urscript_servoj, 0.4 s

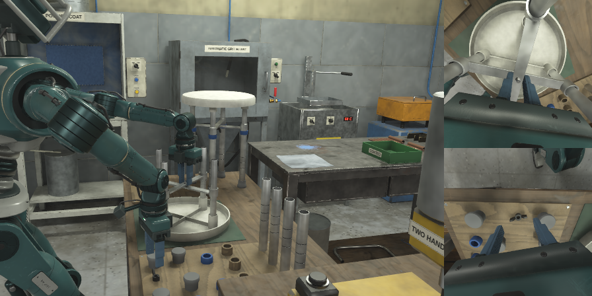R joints 76 95 -118 123 -114 55 -138, 245 -417 73, 0 0 -100, 12 99 0, 62. L joints 75 -21 -85 34 73 -84 -101, 508 -137 149, 1 0 -100, 40 -92 0, 22. Torso joints 401. Base. Camera -175 -1268 607, 58 78 -25, 81 -59 2
servoj([1.3250, 1.6630, -2.0557, 2.1383, -1.9944, 0.9603, -2.4144]) # right
rq_move(111) # right
servoj([1.3032, -0.3700, -1.4862, 0.5989, 1.2708, -1.4615, -1.7590]) # left
rq_move(205) # left
set_torso([0.401])
set_base([0.000, 0.000, 0.0000])

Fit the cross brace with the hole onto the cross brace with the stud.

servoj([1.3245, 1.6622, -2.0566, 2.1379, -1.9956, 0.9594, -2.4132]) # right
servoj([1.2985, -0.3779, -1.4873, 0.5827, 1.2677, -1.4582, -1.7669]) # left
rq_move(254) # left
set_base([0.000, 0.000, 0.0001])
